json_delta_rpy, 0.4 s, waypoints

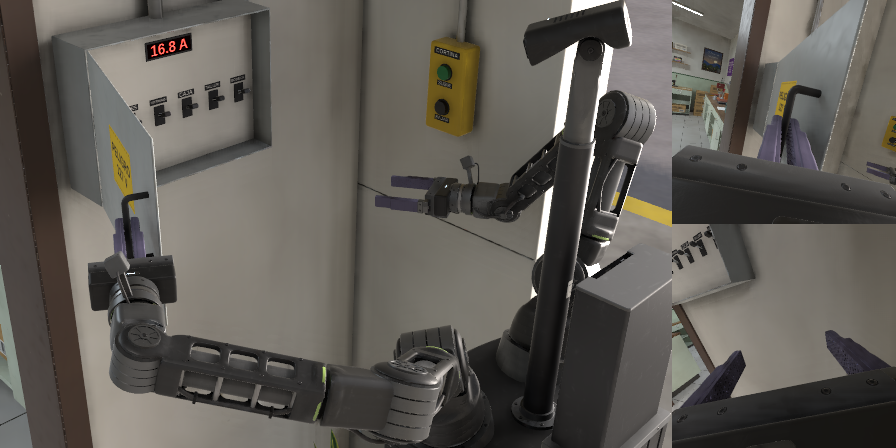R 523 -203 1092, 90 43 -7, 43 -90 -4, 110. L 342 568 1349, 85 -51 16, -51 -86 -1, 10. Camera -681 1180 1974, 62 -63 -47, -70 -71 2

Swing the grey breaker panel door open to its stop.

{"right": {"position": {"x": 10.4, "y": 53.4, "z": 56.7}, "rotation": {"roll": -1.4, "pitch": 3.0, "yaw": -3.3}, "grip": 0.58}, "left": {"position": {"x": 0.4, "y": -1.6, "z": 2.2}, "rotation": {"roll": -0.3, "pitch": 0.1, "yaw": 0.2}, "grip": 0.22}}
